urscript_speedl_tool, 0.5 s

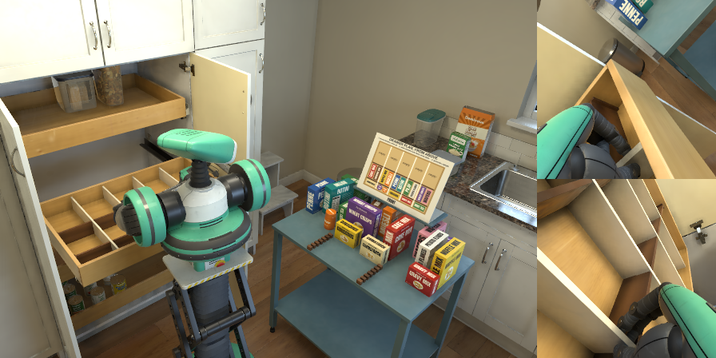R -375 1185 1898, -26 93 25, -77 -5 -64, 3, tips 13 36 124, 23 54 126, 5 55 125, -10 43 56, -22 42 51. L -234 1187 1744, -13 98 17, -76 2 -65, 0, tips 15 -38 124, 16 -55 125, 7 -45 63, -10 -43 56, -22 -42 50. Base. Camera 2153, 2 50 86, 100 -4 0

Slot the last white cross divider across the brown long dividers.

speedl(in_tool([0.000, 0.000, 0.000, 0.00, 0.00, 0.00]), a=5) # right
rq_move(218) # right
set_thumb([-0.002, -0.028, 0.006]) # right
set_index([0.000, 0.025, 0.003]) # right
set_middle([0.000, 0.022, 0.003]) # right
set_ring([0.000, -0.002, 0.003]) # right
set_little([-0.001, 0.000, 0.002]) # right
speedl(in_tool([0.000, 0.000, 0.000, 0.00, 0.00, 0.00]), a=5) # left
rq_move(240) # left
set_thumb([-0.001, 0.027, 0.005]) # left
set_index([-0.003, -0.029, 0.005]) # left
set_middle([0.000, 0.000, 0.000]) # left
set_ring([0.000, 0.002, 0.004]) # left
set_little([0.000, 0.001, 0.003]) # left
set_base([0.000, 0.000, 0.000])
